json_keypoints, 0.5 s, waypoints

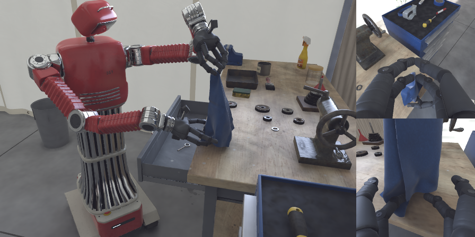R 720 235 207, 44 84 -32, 89 -46 1, 126, tips 18 -77 146, 18 74 146, -18 23 146, -18 -23 146. L 729 247 472, 76 -6 -64, -9 -100 0, 0, tips 18 3 148, 18 -7 149, -18 -9 147, -18 7 148. Camera 1447 -352 744, -76 47 -45, 52 85 1
{"right": {"points": [667.3, 133.7, 244.7, 654.8, 268.2, 206.3, 784.6, 201.2, 207.1], "thumb": [18.4, -76.9, 145.9], "index": [18.4, 74.1, 146.4], "middle": [-18.4, 23.0, 146.4], "ring": [-18.4, -23.0, 146.4]}, "left": {"points": [636.9, 254.5, 548.8, 727.8, 236.9, 471.8, 729.5, 256.8, 471.9], "thumb": [18.4, 3.0, 147.7], "index": [18.4, -6.8, 148.5], "middle": [-18.4, -8.7, 147.0], "ring": [-18.4, 7.0, 147.7]}}

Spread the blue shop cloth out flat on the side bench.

{"right": {"points": [668.3, 134.2, 264.5, 655.5, 268.8, 226.2, 785.5, 202.1, 227.0], "thumb": [18.4, -77.3, 146.0], "index": [18.4, 73.7, 146.9], "middle": [-18.4, 22.9, 146.5], "ring": [-18.4, -22.9, 146.4]}, "left": {"points": [637.1, 255.2, 549.0, 728.0, 237.7, 472.0, 729.7, 257.6, 472.0], "thumb": [18.4, -15.1, 137.6], "index": [18.4, 20.2, 133.6], "middle": [-18.4, 15.5, 134.5], "ring": [-18.4, -18.3, 133.6]}}
